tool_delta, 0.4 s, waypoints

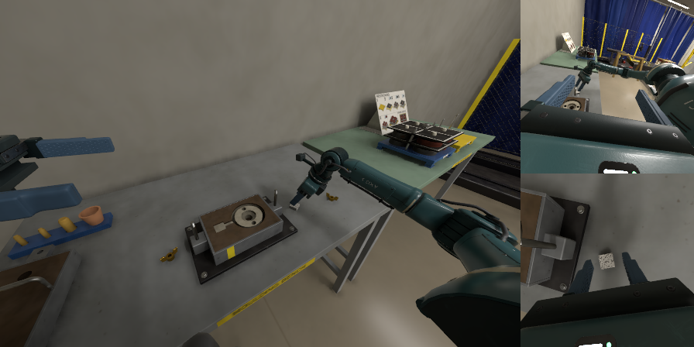R 137 427 491, -37 90 23, 54 0 84, 53. L -204 103 175, 92 7 38, 38 0 -92, 110. Base. Camera 478, 0 55 84, 100 0 0

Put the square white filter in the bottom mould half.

R490495529499500501500 L500500500 B500500500
